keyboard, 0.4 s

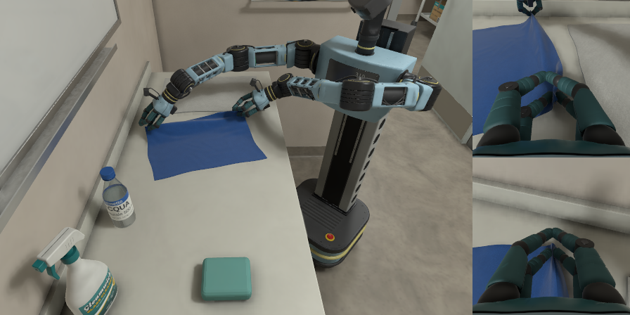R -337 698 980, -68 71 -21, -29 0 96, 0, tips 19 -3 132, 19 6 133, -19 10 132, -19 -5 132. L 9 696 1079, -87 50 -3, -3 0 100, 0, tips 19 -3 129, 19 -12 130, -19 -2 130, -19 13 130. Camera 1657, 0 66 75, 100 -1 0

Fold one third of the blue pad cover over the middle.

R> d3 s6 L> d2 s6
